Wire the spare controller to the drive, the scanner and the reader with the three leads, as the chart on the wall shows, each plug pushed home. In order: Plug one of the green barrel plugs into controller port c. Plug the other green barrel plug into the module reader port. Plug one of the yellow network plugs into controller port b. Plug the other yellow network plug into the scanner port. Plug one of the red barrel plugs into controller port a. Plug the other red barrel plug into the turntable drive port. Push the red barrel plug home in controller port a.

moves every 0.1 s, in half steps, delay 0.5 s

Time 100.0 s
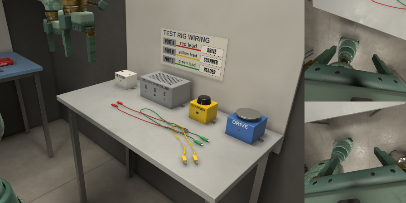C524 R444548440500600500573500432110e414481375 L406562510500600500573500431110e342503543

hold
B501499500
B503497499
R500500500 L500500500 B505494498
B508491496
B510488495
B513484494
B516481493
B518479492
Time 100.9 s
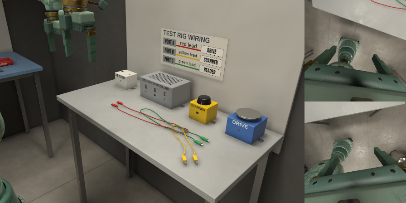C524 R445548440500600500573500431110e414481375 L407562510500600500573500431110e343503543

B520476491
B522473490
B524472490
B526470489
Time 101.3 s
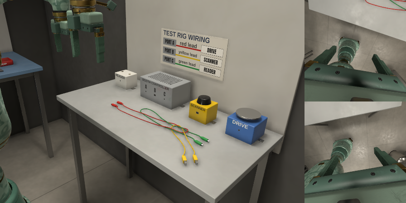C524 R453548438500600500572500430110e422481373 L417562508500600500571500430110e353503542

B528467488
B529465487
B530464487
B531463486
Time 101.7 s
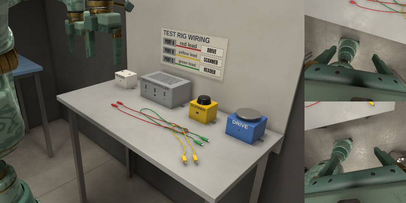C524 R465548434500600500570500428110e431481371 L430562505500600500570500428110e365503541

B532462486
B532462486
B532462486
B533461485
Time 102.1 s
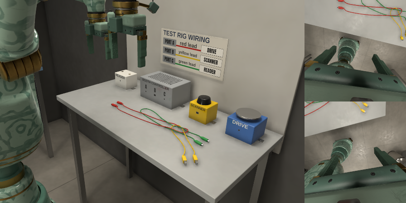C524 R482548428500600500567500426110e446481366 L451563500500600500567500426110e386503538

B533461485
B532462486
B531463487
B530464487
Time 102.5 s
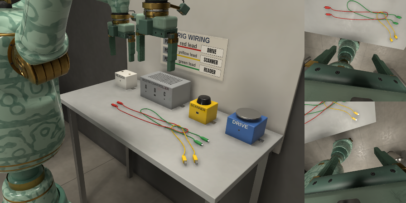C524 R502548420500600500564500423110e462481360 L473563494500600500564500423110e410503535

B529465487
B528467487
B526469488
B525471489
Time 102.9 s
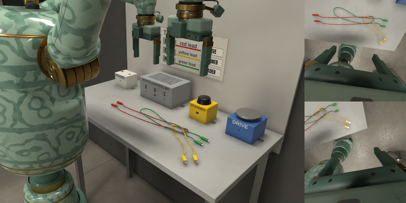C524 R524548411500600500561500421110e484481351 L499563485500600500561500420110e440503528

B523472490
B521475491
B519478492
B516481493
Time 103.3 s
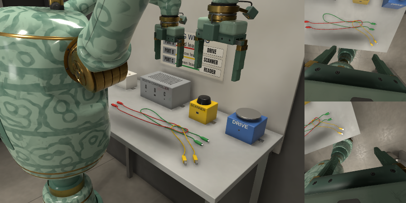C524 R539548403500600500558500419110e495481346 L516563478500600500558500418110e456503524

B513484494
B511487495
B509490496
B506493497
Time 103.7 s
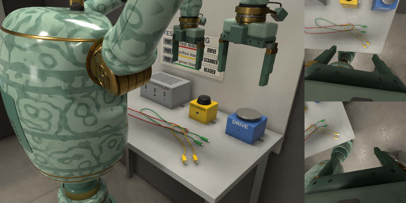C524 R552548396500600500556500417110e507481340 L531563472500600500556500417110e474503519

B503496499
hold
hold
hold
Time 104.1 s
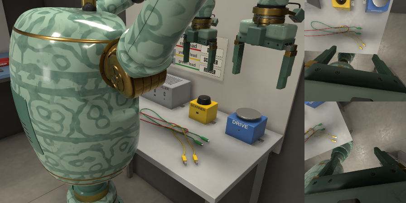C524 R560548392500600500554500416110e515481336 L540563468500600500554500416110e485503516

hold
hold
hold
hold
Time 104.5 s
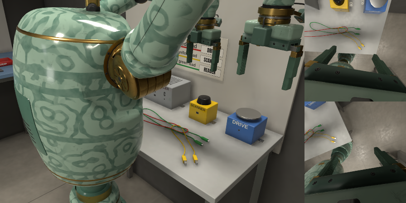C524 R561548391500600500554500416110e516481335 L541562467500600500554500416110e487503515

L500506500500488500460
L502514501500472500460
L503526502500450500460
L506534501500430500464
L506542501500414500500
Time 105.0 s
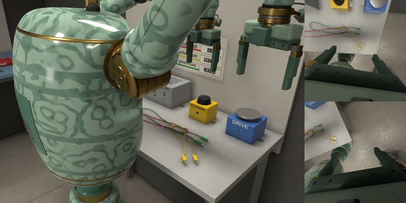C524 R561548391500600500554500416110e516481335 L541563467500600500554500416110e487503515

L508548502500406500500
L508550502500402500500
L510550503501400498500
L509548505501400498500
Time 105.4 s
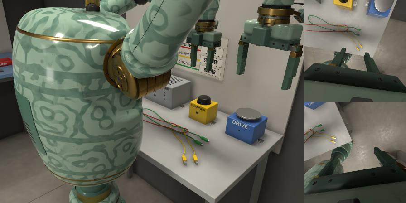C524 R561548391500600500554500416110e516481335 L542565468500600500569500428055e488504516

L509550505500400500500
L510550503498400499500
L510548503501402498500
L508548502501402498500
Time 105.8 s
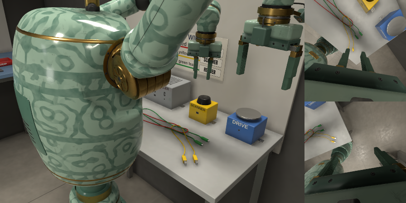C524 R561548391500600500554500416110e516481335 L544575468499600500599501485034e490510516

L506550501500400500500
L506550501500400500500
L507548504501400498500
L507548504501400498500
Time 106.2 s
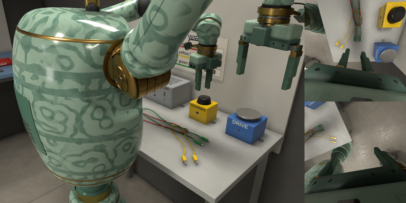C524 R561548391500600500554500416110e516481335 L546586469499600500584500554034e493517516

L509548505500400500500
L510548503500400500500
L510550503501400498500
L510550503501402498500e505550496
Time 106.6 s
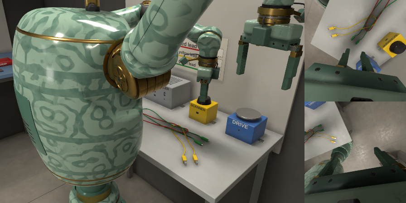C524 R561548391500600500554500416110e516481335 L547596470499600500528500596034e495525516

L507550504500400500500
L507548504500400500500
L508550502501400498500
L508550502501400498500
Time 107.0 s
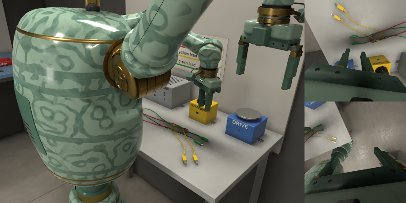C524 R561548391500600500554500416110e516481335 L549606471499600500458500591034e496533516

L508550502500400500500
L510546503500404500500
L508542502500414500500
L505536503501428498500
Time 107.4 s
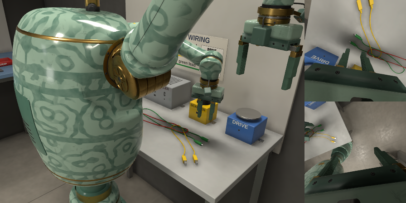C524 R561548391500600500554500416110e516481335 L551618471499600500405499532034e497545514

L503528502501444498500
L502516501500466500500
L500506500500484500500
hold
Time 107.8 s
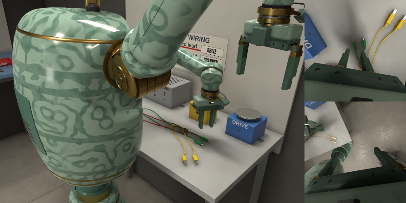C524 R561548391500600500554500416110e516481335 L553627472499600500404499471034e497552512

L500500500
hold
hold
hold
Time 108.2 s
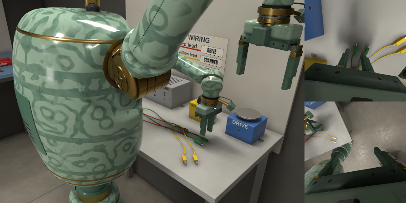C524 R561548391500600500554500416110e516481335 L554634472499600500425499434034e496558510

L498512499
L496524500500502500500
L496534500500504500500
L497534501500504500500
L497526501
L497514501498502499500
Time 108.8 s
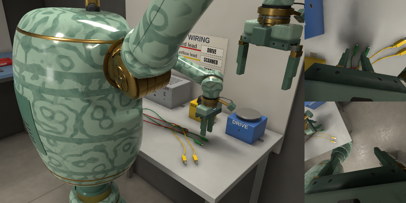C524 R561548391500600500554500416110e516481335 L554634472500600500425500433034e496558510

hold
L500502500
hold
L498500499
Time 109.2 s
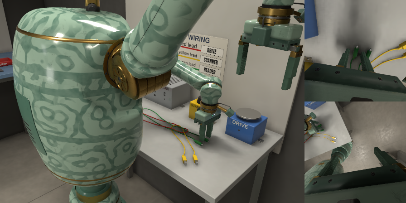C524 R561548391500600500554500416110e516481335 L554641472499600500424499435034e496562508

hold
hold
L500498500501500498466
hold
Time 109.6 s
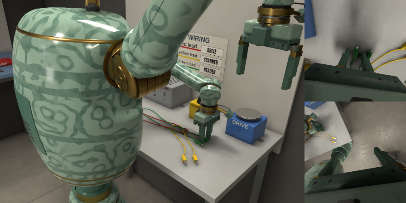C524 R561548391500600500554500416110e516481335 L554642472500600499424499435034e496563508

hold
hold
L500498500
L499482502500502500500
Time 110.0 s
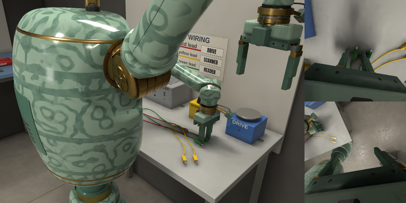C524 R561548391500600500554500416110e516481335 L553642472500600499424499436034e495563508

L498466503500508500500
L489460515500532500500
L481464526501560503500
L474472538501584503500
L469478542500596500500
